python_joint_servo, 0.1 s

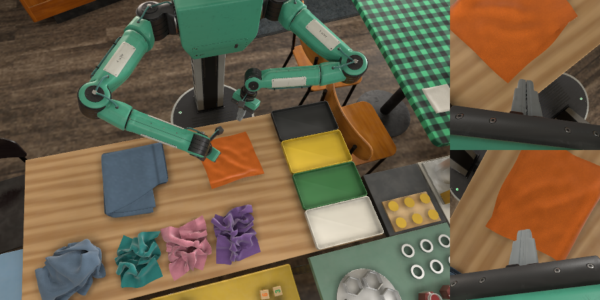R joints 94 39 -112 102 -70 64 -76, 529 -131 114, -22 26 -94, 76 65 0, 0. L joints 85 31 -105 134 -124 70 61, 395 31 116, 23 -26 -94, -76 -65 0, 0. Torso joints 657. Base. Camera 1034 -239 1293, -39 13 -91, 25 97 3
right.servo_j([1.645, 0.677, -1.947, 1.779, -1.229, 1.124, -1.323])
right.gripper.move(0.000)
left.servo_j([1.482, 0.546, -1.841, 2.346, -2.163, 1.221, 1.057])
left.gripper.move(0.000)
torso.move(0.657)
base.move(0.000, 0.000, 0.000)

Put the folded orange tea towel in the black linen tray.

right.servo_j([1.622, 0.602, -1.926, 1.682, -1.200, 1.190, -1.494])
right.gripper.move(0.004)
left.servo_j([1.452, 0.477, -1.818, 2.317, -2.195, 1.305, 1.242])
left.gripper.move(0.005)
torso.move(0.660)
